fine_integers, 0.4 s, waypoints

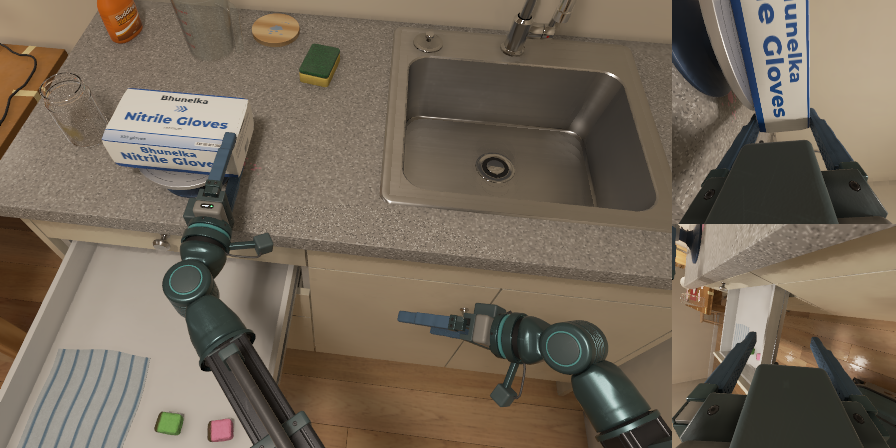R 522 218 857, 28 71 -65, 11 -69 -71, 80. L 709 553 1010, 100 0 0, 0 0 100, 66. Camera 230 333 1600, 53 6 -84, 12 -99 1
52236,21774,85694,-23040,84,-3908,8000,70913,55306,100977,12131,12094,12126,6581

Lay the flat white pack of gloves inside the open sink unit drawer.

52210,21772,85687,-23030,87,-3915,8000,70993,55296,100972,12136,12108,12110,5479
